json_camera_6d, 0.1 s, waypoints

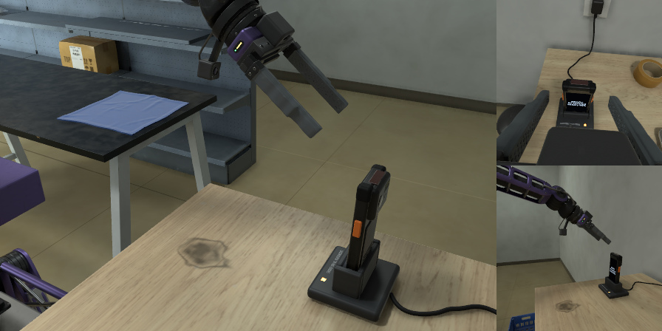R 95 -64 587, 67 74 -5, -50 41 -76, 80. Camera 468, -1 -89 -46
{"arm": {"position": [0.095, -0.064, 0.587], "rotation": [0.542, -0.537, -0.647, -0.503, 0.409, -0.761], "gripper": 0.080}}

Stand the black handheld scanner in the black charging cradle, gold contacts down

{"done": true}
